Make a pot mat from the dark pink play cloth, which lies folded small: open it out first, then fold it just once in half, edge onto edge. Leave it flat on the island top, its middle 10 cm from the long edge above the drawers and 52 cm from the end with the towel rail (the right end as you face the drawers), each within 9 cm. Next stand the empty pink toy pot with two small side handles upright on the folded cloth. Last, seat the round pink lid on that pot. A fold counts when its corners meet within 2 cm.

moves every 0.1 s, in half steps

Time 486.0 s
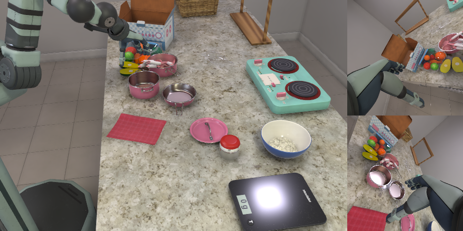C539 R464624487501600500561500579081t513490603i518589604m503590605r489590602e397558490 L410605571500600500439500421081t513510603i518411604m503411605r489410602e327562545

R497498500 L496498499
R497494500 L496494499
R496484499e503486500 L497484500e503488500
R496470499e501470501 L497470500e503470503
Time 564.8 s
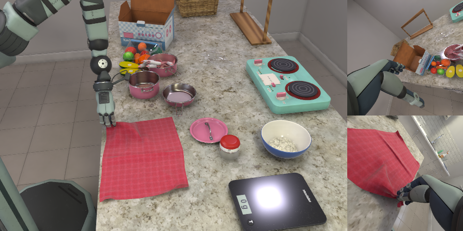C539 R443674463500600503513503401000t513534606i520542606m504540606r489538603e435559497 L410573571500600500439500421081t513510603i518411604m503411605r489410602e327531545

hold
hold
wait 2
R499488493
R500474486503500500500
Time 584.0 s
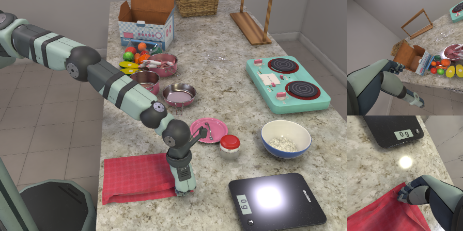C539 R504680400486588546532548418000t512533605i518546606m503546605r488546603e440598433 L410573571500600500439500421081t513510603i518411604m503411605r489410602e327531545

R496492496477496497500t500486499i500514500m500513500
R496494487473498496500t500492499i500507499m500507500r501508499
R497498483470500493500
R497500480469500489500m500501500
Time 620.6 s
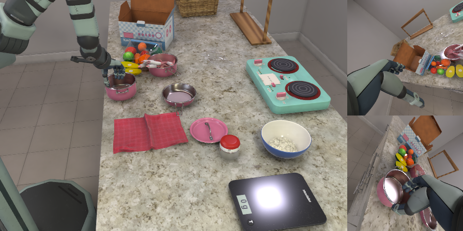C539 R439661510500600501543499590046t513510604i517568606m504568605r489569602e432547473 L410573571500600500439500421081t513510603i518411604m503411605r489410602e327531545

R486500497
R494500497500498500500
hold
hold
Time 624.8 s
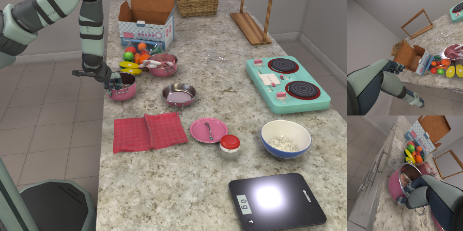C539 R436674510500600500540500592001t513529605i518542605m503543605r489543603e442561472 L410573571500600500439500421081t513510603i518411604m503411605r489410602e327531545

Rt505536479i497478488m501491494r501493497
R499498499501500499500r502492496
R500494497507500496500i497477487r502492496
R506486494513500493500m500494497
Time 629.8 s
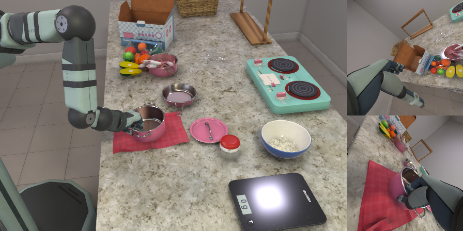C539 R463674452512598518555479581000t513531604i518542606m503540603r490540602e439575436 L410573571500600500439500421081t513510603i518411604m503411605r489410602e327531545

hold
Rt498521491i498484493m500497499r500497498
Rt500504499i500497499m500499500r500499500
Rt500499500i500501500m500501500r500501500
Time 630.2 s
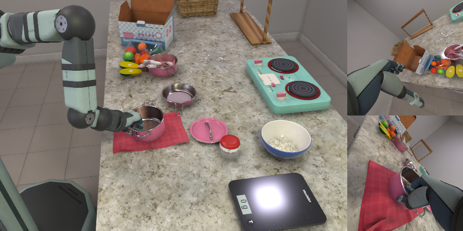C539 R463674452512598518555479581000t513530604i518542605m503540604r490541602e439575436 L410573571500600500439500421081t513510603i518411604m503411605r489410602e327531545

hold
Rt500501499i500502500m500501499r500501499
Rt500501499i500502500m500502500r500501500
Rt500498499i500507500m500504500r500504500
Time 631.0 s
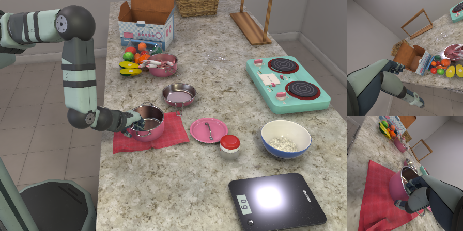C539 R463674452512598518555479581025t512519604i518558604m503554604r490552602e439575436 L410573571500600500439500421081t513510603i518411604m503411605r489410602e327531545

Rt500494501r500512500
Rt500498501i500502501
Rt500502500m500502500
Rt500502500
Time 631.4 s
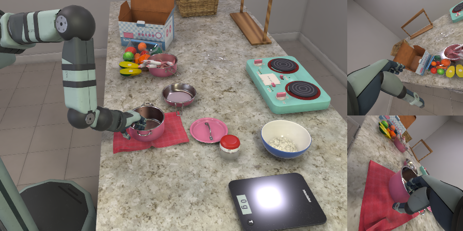C539 R463674452512598518555479581038t512513605i518564605m503563605r490563602e439575436 L410573571500600500439500421081t513510603i518411604m503411605r489410602e327531545

hold
hold
hold
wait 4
R496494499499500501500
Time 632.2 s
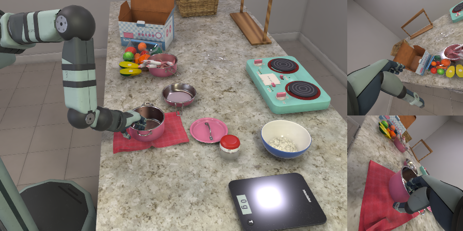C539 R463674452512598518555479581036t513515605i518564605m503563605r490564602e439575436 L410573571500600500439500421081t513510603i518411604m503411605r489410602e327531545

R497484500497502503500
R497470500493502504500
R497452497487504507500
R496440496484506510500
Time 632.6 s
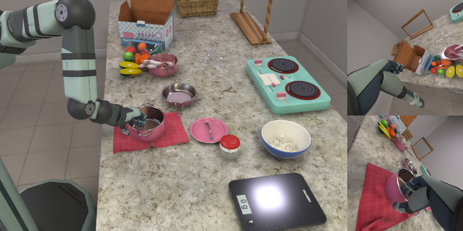C539 R463669451509599512557485581036t513515605i518564605m503563605r490564602e439568442 L410573571500600500439500421081t513510603i518411604m503411605r489410602e327531545

R496436493483508514500
R494442492484510513500
R494458492489508509500
R496476493493506504500
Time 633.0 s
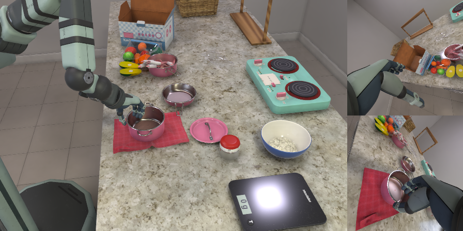C539 R462658450502600501563498578036t513515605i518564605m503563605r490564602e437556454 L410573572500600500439500421081t513510603i518411604m503411605r489410602e327531545

hold
R497496497
hold
R497498500500500500500
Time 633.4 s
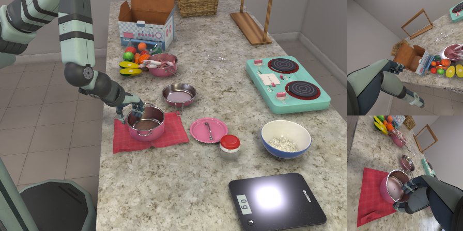C539 R462657449501600500564500577036t513515605i518564605m503563605r490564602e436555455 L410573571500600500439500421081t513510603i518411604m503411605r489410602e327531545

R501498501t500503500i500497500m500498500r499498500
R513498501499504501500t500507499i500496499m500499500r499497500
R531496500500510500500t500501500i500499500r499500500
R555496498500518500500t500503499i500498500m500499500r500498500
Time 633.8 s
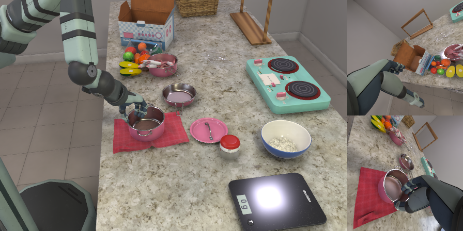C539 R465656449500600500566500575030t513519604i518561605m503562605r489562602e437555456 L410573571500600500439500421081t513510603i518411604m503411605r489410602e327531545

R576496497500526500500t501512497i500493499m500496499
R595496498500530500500t500499500i500499500m500499500
R602498500500532500500
R603502504500534500500m500501501
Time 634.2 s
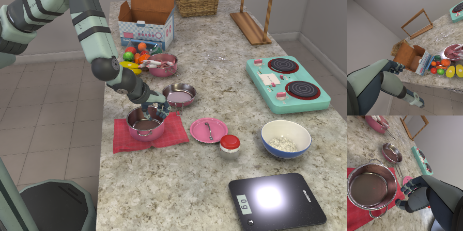C539 R484656449499600500580501560026t513521604i518559605m503560605r489561602e438556457 L410573571500600500439500421081t513510603i518411604m503411605r489410602e327531545

R600508509499534499500
R598514518499534499500t500499500
R595524524499532499500
R593530528499532499500
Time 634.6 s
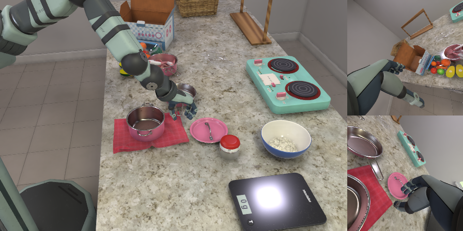C539 R505659453499600500592501540030t512518604i518560605m503561605r489561602e442562460 L410573571500600500439500421081t513510603i518411604m503411605r489410602e327531545

R589532529499532499500
R582530528499528499500
R568526522499524499500
R545518514499516499500
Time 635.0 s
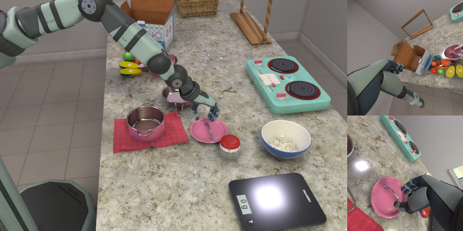C539 R523666460499600500598501521030t512518604i518560605m503561605r489561602e446573463 L410573571500600500439500421081t513510603i518411604m503411605r489410602e327531545

R524510510499510499500
R507502504
hold
hold
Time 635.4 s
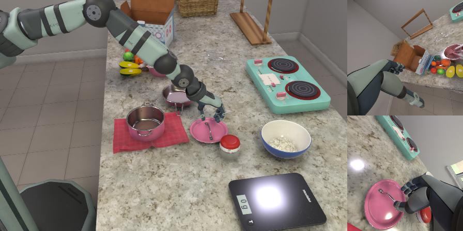C539 R527667461499600500599501516030t512518604i518560605m503561605r489561602e447576464 L410573571500600500439500421081t513510603i518411604m503411605r489410602e326530545

hold
hold
R497506500
R497514500501502499500
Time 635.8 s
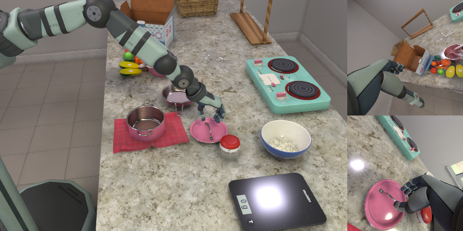C539 R527669461499600500599501516030t512518604i518560605m503561605r489561602e448577464 L410573571500600500439500421081t513510603i518411604m503411605r489410602e327531545

R496526499
R494534500501504499500
R496536501
R497532500
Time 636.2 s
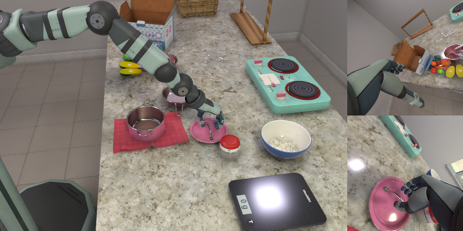C539 R527676461500600501599500514030t512518604i518560605m503561605r489561602e449582464 L410573571500600500439500421081t513510603i518411604m503411605r489410602e327531545

R496524499
R496514499
hold
hold
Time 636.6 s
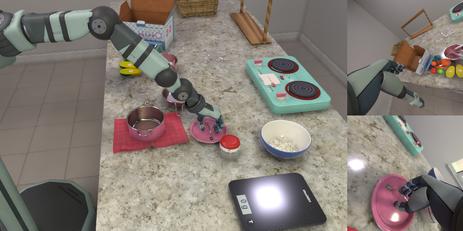C539 R527679461500600501599500514030t512518604i518560605m503561605r489561602e449585464 L410573571500600500439500421081t513510603i518411604m503411605r489410602e326531545

hold
R496498501
Rt500501500i500499500m500498500r500499500
Rt500504500i500495500m500495500r500496500
Rm500495500r500496500
Rt500504500i500495500m500494500r500496500
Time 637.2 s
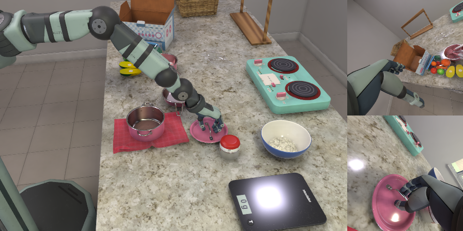C539 R527679461500600501599500514024t513521604i518557605m503557605r489558602e449585464 L410573571500600500439500421081t513510603i518411604m503411605r489410602e326531545

Rt500504500i500495500m500494500r500496500
Ri500495500m500494500r500496500
Rt500504500i500495500m500494500r500496500
Rt500504500i500495500m500494500r500496500
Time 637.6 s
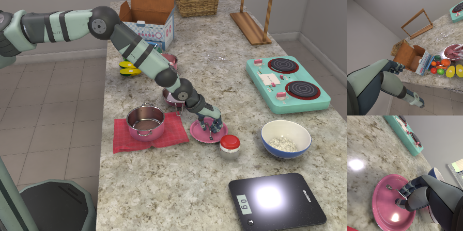C539 R527679461500600501599500514012t513525604i518550605m503549606r489553602e449585464 L410573571500600500439500421081t513510603i518411604m503411605r489410602e326531545

Rt500504500i500495500m500494500r500496500
Rt500504500i500495500m500494500r500495500
Rt500504500i500494500m500495499r500495500
Rt500504500r500495500
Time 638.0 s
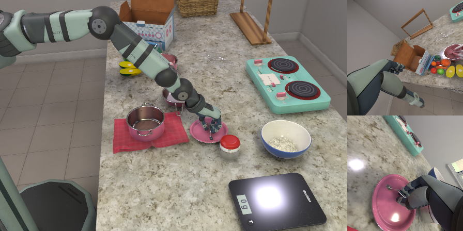C539 R527679461500600501599500514003t513529604i518545606m503543606r489548602e449585464 L410573571500600500439500421081t513510603i518411604m503411605r489410602e326531545

Rt500504500r500495500
R496492499500500497500t500504500i500498499r500496500
R496484499500500494500t500504500
R494472500500500492500t500501499i500498499r500497500
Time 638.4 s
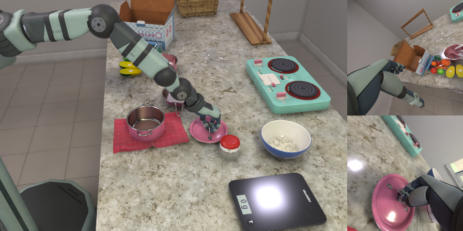C539 R527677461503600501599497514000t513533605i518543605m503542605r489543602e449584464 L410573571500600500439500421081t513510603i518411604m503411605r489410602e326531545

R494464500501500487500t500505498i500495498r500495500
R494460500501500484500t501508497i499492498m501498499
R494462500500500486500t501510496i499492497
R496470501500500492500t501510496m500498499r501497499
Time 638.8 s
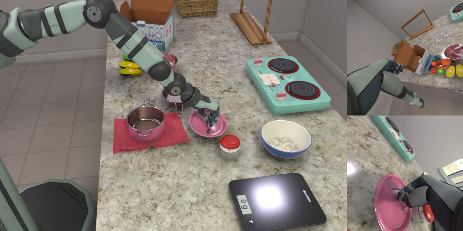C539 R527670461512599501598488514000t513534604i518541605m504541604r489539603e448577464 L410573571500600500439500421081t513510603i518411604m503411605r489410602e326531545

R496480501500500494500
hold
R497494500
Rt501509497
hold
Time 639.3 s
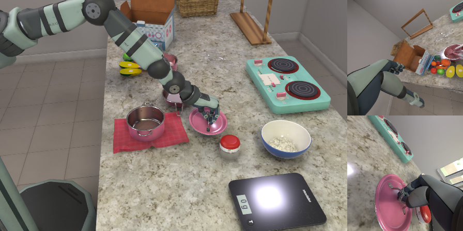C539 R527669461514599501598486514000t513534604i518541605m503540604r489539602e447575464 L410573571500600500439500421081t513510603i518411604m503411605r489410602e327531545

hold
hold
R496496501
hold
hold
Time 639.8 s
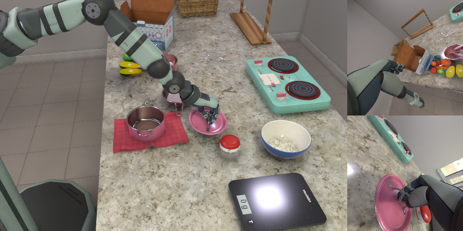C539 R527669461514599501598486514000t513534604i518541605m503540604r489539602e447575465 L410573571500600500439500421081t513510603i518411604m503411605r489410602e327531545

hold
R486488500497498497500
R473476499494494494500
R455462500491488489500
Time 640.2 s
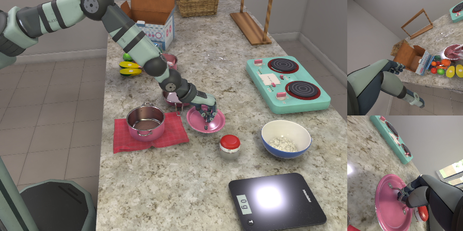C539 R525667461516599500597485516000t513534604i518541605m503540604r489539602e446572465 L410573571500600500439500421081t513510603i518411604m503411605r489410602e326531545

R436450502487484484500
R417448502487482484500
R405456502490480487500
R398472503493476493500
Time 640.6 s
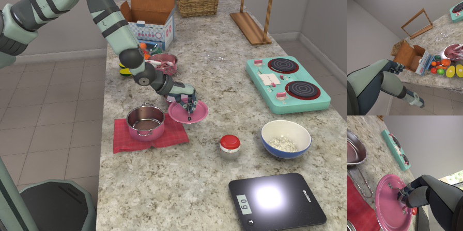C539 R507656461527596494592476532000t513534604i518541605m503540604r489538602e441559469 L410573571500600500439500421081t513510603i518411604m503411605r489410602e326531545

R394484505497474497500e482472482
R391492505500474500500
R390496506501474501500
R398502506501474501500
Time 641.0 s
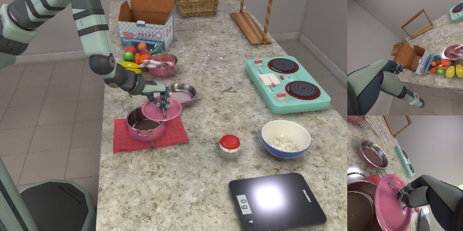C539 R488655461529596497585476546000t513534604i518541605m503540604r489538602e437554465 L410573571500600500439500421081t513510603i518411604m503411605r489410602e327531545

R410508506501476499500
R434516505501484499500
R459524504501490501500
R480524503
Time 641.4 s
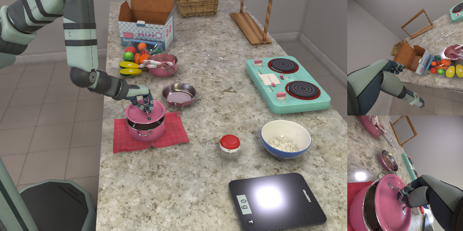C539 R473659462529596501579476556000t513534604i518541605m503540604r489538602e438557456 L410573571500600500439500421081t513510603i518411604m503411605r489410602e327531545

R492518500
hold
hold
hold
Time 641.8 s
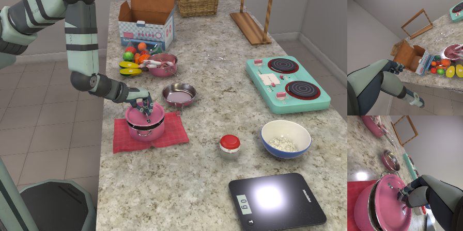C539 R473661462528596501579476556000t513534604i518541605m503540604r489538602e439559455 L410573571500600500439500421081t513510603i518411604m503411605r489410602e327531545

R497498500
R497504500
R499508499499500499500
R497510497
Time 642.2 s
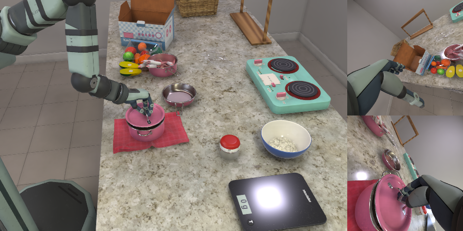C539 R473662462529596501579476557000t513534604i518541605m503540604r489538602e439560454 L410573571500600500439500421081t513510603i518411604m503411605r489410602e327531545

R497510497499500499500
R496510499
R497508500
R497508500
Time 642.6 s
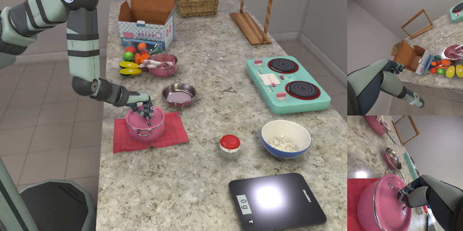C539 R474664462529596501579476557000t513534604i518541605m503540604r489538602e440562453 L410573571500600500439500421081t513510603i518411604m503411605r489410602e327531545

R497510500
R496510499
R496498499
Rt502507498r501497498
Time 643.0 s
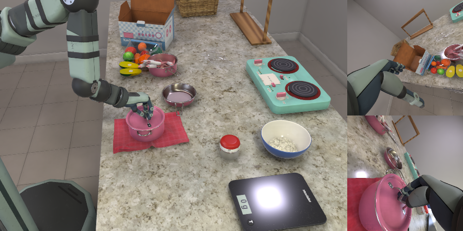C539 R473665462529596501579476557000t513534604i518542605m503540604r489539602e441563452 L410573571500600500439500421081t513510603i518411604m503411605r489410602e327531545

hold
hold
Rr500498499
hold
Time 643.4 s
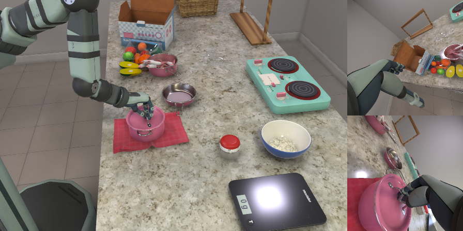C539 R473665462529596501579476557000t513534604i518542605m503540604r490538602e441563452 L410573571500600500439500421081t513510603i518411604m503411605r489410602e327531545

Rt501507498i499494498
Rt501503499i500497499r501499500
R497498497t500499500i500500499m500501500r501500500
Ri500500499r500501500
R496498499t500499500i500501500m500502500
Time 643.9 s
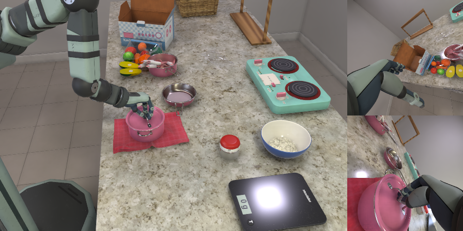C539 R473665462529596501579476557000t513532604i518542605m503541604r490539602e440563452 L410573571500600500439500421081t513510603i518411604m503411605r489410602e327531545

R497498500i500504501r500502500
Rt500498500i500505500m500503500r500503500
Rt500494500i500511499m500508501r500507500
Rt500488500i500517498m500512501r500511500
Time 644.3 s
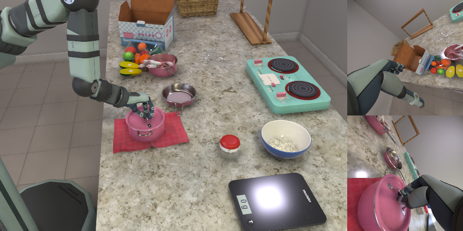C539 R473665462529596501579476557001t513531604i518545606m503544604r490542602e440563452 L410573571500600500439500421081t513510603i518411604m503411605r489410602e327531545

Rt500483500i500516498m500513501r500513500
Rt500481500i500512500m500512501r500514500
Rt500482499i500505501r500511500
Rt501485500i500501501
